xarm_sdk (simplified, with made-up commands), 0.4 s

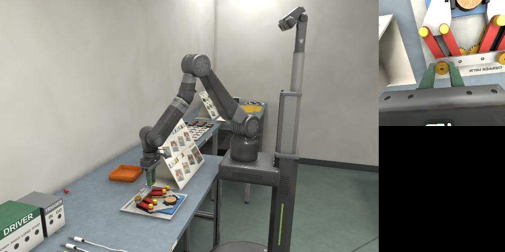R 432 350 73, -1 -1 -100, 4 100 -1, 27. Base. Camera -125 1458 644, 31 -92 -24, -95 -32 0
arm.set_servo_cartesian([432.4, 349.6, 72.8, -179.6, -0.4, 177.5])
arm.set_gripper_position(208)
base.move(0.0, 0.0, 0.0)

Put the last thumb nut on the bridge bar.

arm.set_servo_cartesian([433.8, 350.3, 61.2, -179.5, -0.5, 171.0])
arm.set_gripper_position(0)
base.move(-0.1, 0.1, 0.0)
